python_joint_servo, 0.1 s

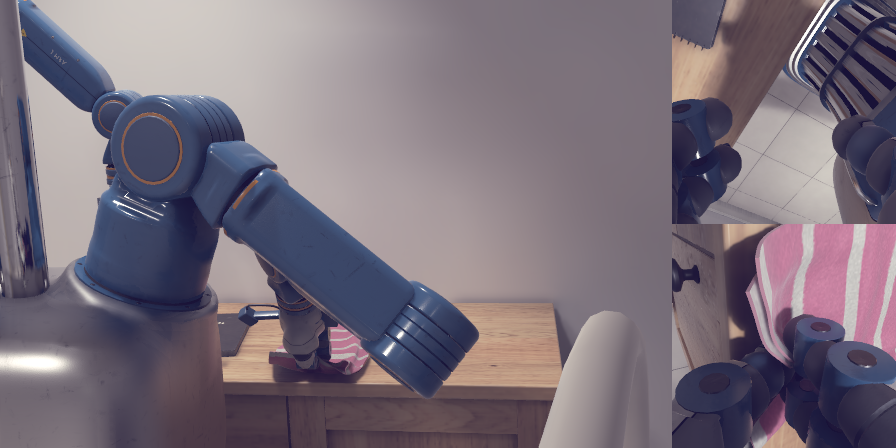R joints 103 106 64 145 -155 80 43, 342 -237 38, 52 1 -85, 85 2 52, 0, tips 0 -6 116, 17 9 120, -17 8 120. L joints 1 41 32 129 118 -44 -62, 334 19 183, 0 0 -100, -82 -57 0, 50, tips 0 37 116, 15 -36 118, -15 -35 118. Torso joints 253. Camera -969 -538 496, 96 19 -19, 18 -98 -5
right.servo_j([1.792, 1.846, 1.120, 2.524, -2.711, 1.389, 0.745])
right.gripper.move(0.000)
right.move_thumb(0.000, -0.006, 0.116)
right.move_index(0.017, 0.009, 0.120)
right.move_middle(-0.017, 0.008, 0.120)
left.servo_j([0.017, 0.717, 0.555, 2.252, 2.053, -0.776, -1.086])
left.gripper.move(0.050)
left.move_thumb(0.000, 0.037, 0.116)
left.move_index(0.015, -0.036, 0.118)
left.move_middle(-0.015, -0.035, 0.118)
torso.move(0.253)

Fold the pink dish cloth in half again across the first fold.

right.servo_j([1.656, 1.749, 1.231, 2.495, -2.477, 1.465, 0.833])
right.move_thumb(0.000, 0.006, 0.108)
right.move_index(0.015, -0.001, 0.115)
right.move_middle(-0.015, -0.001, 0.115)
left.move_middle(-0.015, -0.036, 0.118)
